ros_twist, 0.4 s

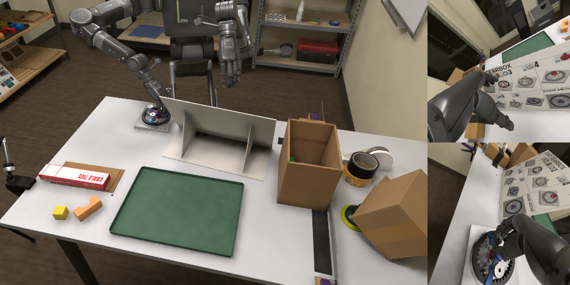R 459 -163 62, 0 0 -100, 66 75 0, 20, tips 12 31 124, 22 66 125, 3 65 126, -13 60 122, -28 63 109. L 621 83 305, 0 0 -100, -100 0 0, 96, tips 15 12 123, 21 -106 124, 4 -106 125, -13 -107 122, -28 -104 102. Base. Camera 1589 -77 871, -73 10 -67, 11 99 2

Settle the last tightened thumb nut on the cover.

right_twist: {linear: {x: 0.000, y: 0.000, z: 0.000}, angular: {x: 0.00, y: 0.00, z: 0.00}}
right_gripper: {position: 0.042}
right_thumb: {thumb_x: 0.007, thumb_y: -0.037, thumb_z: 0.001}
right_index: {index_x: -0.002, index_y: 0.025, index_z: 0.000}
right_middle: {middle_x: -0.001, middle_y: 0.022, middle_z: 0.001}
right_ring: {ring_x: 0.000, ring_y: 0.028, ring_z: 0.000}
right_little: {little_x: 0.000, little_y: 0.030, little_z: 0.000}
left_twist: {linear: {x: 0.000, y: 0.000, z: 0.000}, angular: {x: 0.00, y: 0.00, z: 0.00}}
left_gripper: {position: 0.096}
left_thumb: {thumb_x: 0.000, thumb_y: 0.000, thumb_z: 0.000}
left_index: {index_x: 0.000, index_y: 0.000, index_z: 0.000}
left_middle: {middle_x: 0.000, middle_y: 0.000, middle_z: 0.000}
left_ring: {ring_x: 0.000, ring_y: 0.000, ring_z: 0.000}
left_little: {little_x: 0.000, little_y: 0.000, little_z: 0.000}
cmd_vel: {linear: {x: 0.000, y: 0.000}, angular: {z: 0.000}}
